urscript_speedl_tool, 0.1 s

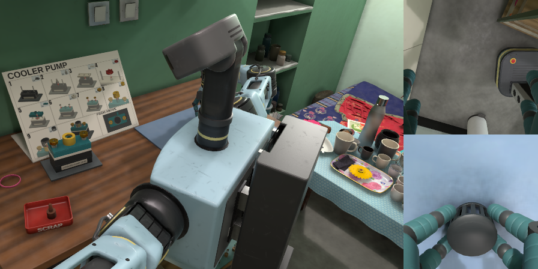R 98 783 1346, 0 100 0, 65 0 -76, 32, tips 18 -23 131, 19 25 132, -19 26 131, -19 -24 131. L -399 590 314, 0 100 0, 44 0 90, 112, tips 19 66 131, 19 -66 131, -19 -66 131, -19 66 131. Base. Camera 811, 6 55 84, 99 -11 0

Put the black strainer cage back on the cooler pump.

speedl(in_tool([0.000, 0.000, 0.000, 0.00, 0.00, 0.00]), a=5) # right
rq_move(225) # right
set_thumb([0.000, 0.048, -0.024]) # right
set_index([0.000, -0.072, -0.042]) # right
set_middle([0.000, -0.077, -0.044]) # right
set_ring([0.000, 0.075, -0.042]) # right
speedl(in_tool([0.000, 0.000, 0.000, 0.00, 0.00, 0.00]), a=5) # left
rq_move(0) # left
set_thumb([0.000, 0.000, 0.000]) # left
set_index([0.000, 0.000, 0.000]) # left
set_middle([0.000, 0.000, 0.000]) # left
set_ring([0.000, 0.000, 0.000]) # left
set_base([0.000, 0.000, 0.00])
